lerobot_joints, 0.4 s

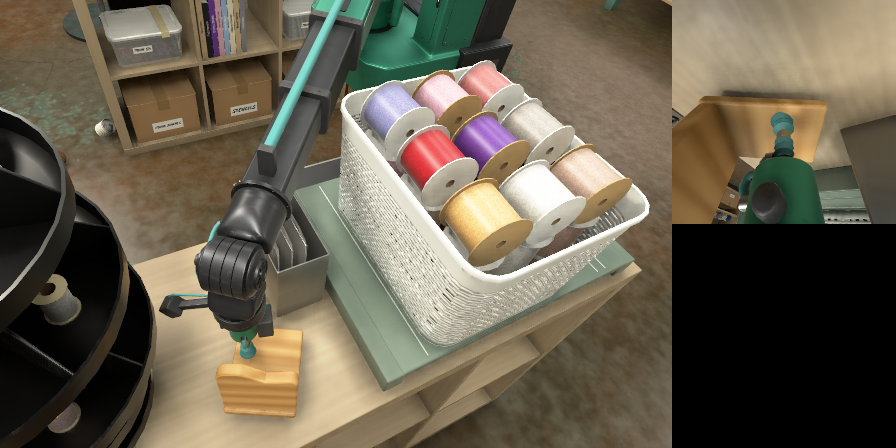R joints -49 85 170 170 5 -80 65, 586 640 798, 0 12 -99, -28 -95 -12, 0. Torso joints 555. Camera 654 918 1450, -36 -53 -77, -89 45 10
{"j1.pos": -48.9, "j2.pos": 85.4, "j3.pos": 169.8, "j4.pos": 169.8, "j5.pos": 4.8, "j6.pos": -80.2, "j7.pos": 64.6, "grip.pos": 0, "t1.pos": 555.0}

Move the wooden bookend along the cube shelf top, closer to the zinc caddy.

{"j1.pos": -49.1, "j2.pos": 85.2, "j3.pos": 174.6, "j4.pos": 174.6, "j5.pos": 5.9, "j6.pos": -80.8, "j7.pos": 53.9, "grip.pos": 0, "t1.pos": 555.1}
